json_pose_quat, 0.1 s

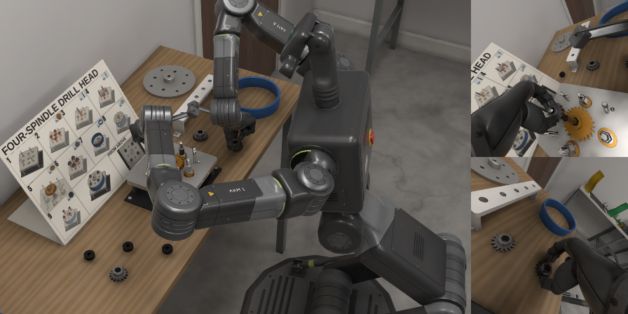R 312 -120 26, 0 0 -100, -14 -99 0, 39, tips 15 20 124, 24 73 125, 6 74 125, -10 41 66, -21 39 59. L 490 56 115, 1 -2 -100, -59 80 -2, 18, tips 14 -29 124, 23 -63 125, 6 -62 126, -10 -42 56, -22 -42 51. Camera -45 1357 1391, 17 -71 -68, -97 -23 0
{"right": {"position": [0.312, -0.120, 0.026], "rotation": [0.001, 0.998, -0.071, 0.001], "gripper": 0.039, "thumb": [0.015, 0.020, 0.124], "index": [0.024, 0.073, 0.125], "middle": [0.006, 0.074, 0.125], "ring": [-0.010, 0.041, 0.066], "little": [-0.021, 0.039, 0.059]}, "left": {"position": [0.490, 0.056, 0.115], "rotation": [0.001, -0.312, 0.950, -0.010], "gripper": 0.018, "thumb": [0.014, -0.029, 0.124], "index": [0.023, -0.063, 0.125], "middle": [0.006, -0.062, 0.126], "ring": [-0.010, -0.042, 0.056], "little": [-0.022, -0.042, 0.051]}}

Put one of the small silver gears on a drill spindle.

{"right": {"thumb": [0.015, 0.019, 0.124], "index": [0.024, 0.074, 0.125], "middle": [0.006, 0.073, 0.125], "little": [-0.021, 0.039, 0.060]}, "left": {"position": [0.490, 0.056, 0.111], "rotation": [0.001, -0.309, 0.951, -0.010], "gripper": 0.003, "thumb": [0.015, -0.047, 0.119], "index": [0.022, -0.054, 0.122], "middle": [0.006, -0.053, 0.122], "ring": [-0.011, -0.042, 0.057], "little": [-0.021, -0.042, 0.051]}}
